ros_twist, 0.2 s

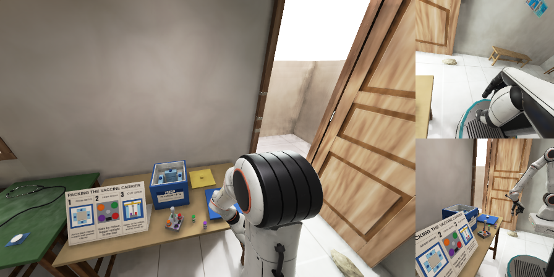R 324 -170 144, 9 -9 -99, -71 -70 0, 20, tips 21 37 177, 22 96 178, 9 62 105, -14 57 94, -30 55 85. Base. Camera 28 129 900, 84 -26 -47, -30 -96 0

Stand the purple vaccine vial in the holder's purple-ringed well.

twist: {linear: {x: 0.055, y: 0.049, z: -0.009}, angular: {x: 0.03, y: 0.02, z: 0.22}}
gripper: {position: 0.020}
thumb: {thumb_x: 0.000, thumb_y: 0.000, thumb_z: 0.000}
index: {index_x: 0.000, index_y: 0.000, index_z: 0.000}
middle: {middle_x: 0.000, middle_y: 0.000, middle_z: 0.000}
ring: {ring_x: 0.000, ring_y: 0.000, ring_z: 0.000}
little: {little_x: 0.000, little_y: 0.000, little_z: 0.000}
cmd_vel: {linear: {x: 0.000, y: 0.000}, angular: {z: 0.00}}
